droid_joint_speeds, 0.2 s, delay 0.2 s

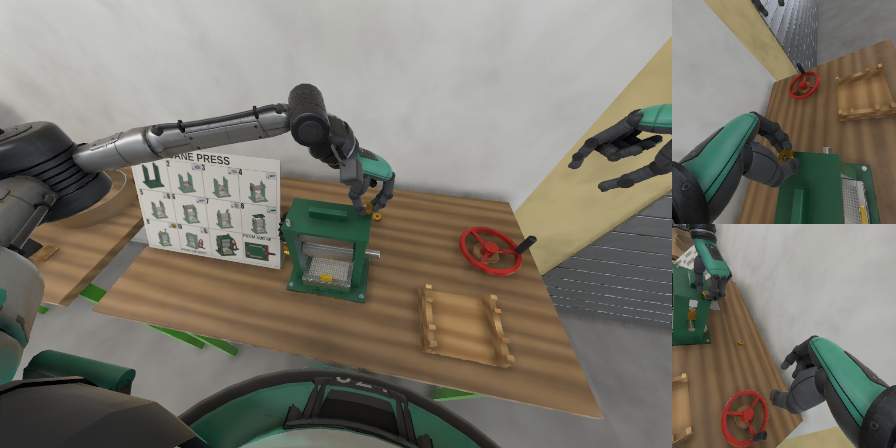R joints 58 89 -45 103 121 -60 -33, 456 -346 346, 11 20 -97, 71 67 22, 21, tips 15 22 125, 15 73 126, 6 44 74, -10 40 66, -22 39 59. L joints 82 44 -80 116 76 -60 15, 420 4 245, 0 0 -100, -52 85 0, 16, tips 22 -30 124, 23 -59 124, 5 -63 125, -9 -40 58, -21 -40 52. Torso joints 342. Base. Head 10 48. Camera 93 13 574, 63 12 -77, 17 -98 -1

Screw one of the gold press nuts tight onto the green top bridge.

[0.00, 0.00, 0.00, 0.00, 0.00, 0.00, 0.00, 0.77, 0.000, 0.000, 0.000, 0.000, 0.000, 0.000, 0.000, 0.000, 0.000, 0.000, 0.000, 0.000, 0.000, 0.000, 0.000, -0.03, -0.01, 0.04, -0.09, 0.22, 0.01, -0.39, 0.96, -0.009, 0.011, 0.005, 0.001, -0.006, 0.002, 0.000, -0.009, 0.005, 0.000, 0.000, 0.000, -0.002, -0.005, -0.007, 0.000, 0.000, 0.000, 0.00, 0.00, 0.00]
